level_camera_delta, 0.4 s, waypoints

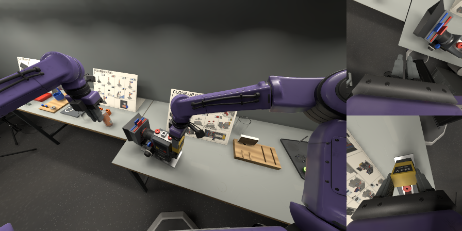R 25 463 297, -3 100 1, -49 0 -87, 55. L -317 352 335, 0 100 0, 99 0 -13, 12. Base. Camera 1537, 0 71 70, 100 0 0

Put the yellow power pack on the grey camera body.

R495512503501498500490 L501500499 B500500500
